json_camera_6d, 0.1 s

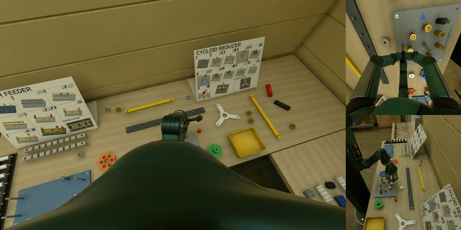R 22 87 728, 0 48 88, -33 83 -45, 8, tips 0 -13 152, 10 6 152, -11 7 152. Base. Camera 792, 0 -48 -88
{"arm": {"position": [0.022, 0.087, 0.728], "rotation": [0.946, 0.285, -0.157, -0.325, 0.831, -0.451], "gripper": 0.008, "thumb": [0.000, -0.013, 0.152], "index": [0.010, 0.006, 0.152], "middle": [-0.011, 0.007, 0.152]}, "base": [0.000, 0.000, 0.000]}

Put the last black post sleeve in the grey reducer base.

{"arm": {"position": [0.021, 0.090, 0.734], "rotation": [0.947, 0.284, -0.151, -0.321, 0.831, -0.453], "gripper": 0.000, "thumb": [0.000, 0.003, 0.144], "index": [-0.010, -0.005, 0.139], "middle": [0.007, -0.005, 0.140]}, "base": [0.000, 0.000, 0.000]}
